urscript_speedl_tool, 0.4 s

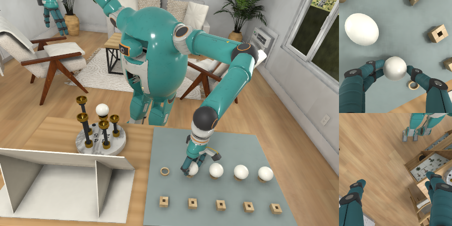R -525 321 1003, 0 100 0, 80 0 -61, 126, tips 0 -75 146, 12 74 147, -12 74 147. L 139 593 443, 0 100 0, -65 0 -76, 45, tips 0 31 145, 12 -30 146, -12 -31 147. Base. Camera 646, 6 62 78, 100 -10 0

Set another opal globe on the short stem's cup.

speedl(in_tool([0.000, 0.000, 0.000, 0.00, 0.00, 0.00]), a=5) # right
rq_move(0) # right
set_thumb([0.000, 0.000, 0.000]) # right
set_index([0.000, 0.000, 0.000]) # right
set_middle([0.000, 0.000, 0.000]) # right
speedl(in_tool([-0.012, 0.002, -0.068, 0.00, 0.00, -0.11]), a=5) # left
rq_move(195) # left
set_thumb([0.000, -0.003, 0.000]) # left
set_index([0.000, 0.005, -0.001]) # left
set_middle([0.000, 0.005, -0.001]) # left
set_base([0.000, 0.000, 0.000])
